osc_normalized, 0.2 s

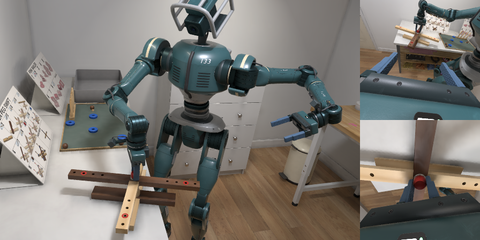R 522 -21 120, 0 0 -100, -74 -67 0, 30. L 209 426 302, 49 -79 -37, -85 -53 0, 110. Base. Camera 1284 441 796, -83 -34 -44, -42 90 10

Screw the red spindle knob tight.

[0.000, 0.000, 0.000, 0.001, -0.003, -0.656, 1.00, 0.000, 0.000, 0.000, 0.000, 0.000, 0.000, -1.00, 0.000, 0.000, 0.000]
